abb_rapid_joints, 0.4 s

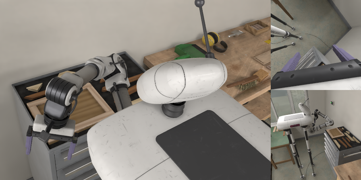R joints 20 105 -45 132 -52 95 -23, 376 247 247, -7 25 -97, 52 83 18, 110. Torso joints 680. Base. Camera -128 397 978, 56 -50 -67, -57 -81 12
MoveAbsJ [19.7,105.1,-44.6,132.0,-51.7,95.5,-23.4], vmax, fine, tool0;
g_MoveTo 110.0;
Set_torso [679.6];
Set_base [0.0,0.0,0.0];

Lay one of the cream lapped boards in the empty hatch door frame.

MoveAbsJ [19.8,105.1,-44.4,132.1,-51.6,95.5,-23.4], vmax, fine, tool0;
Set_base [25.2,-49.8,-0.2];
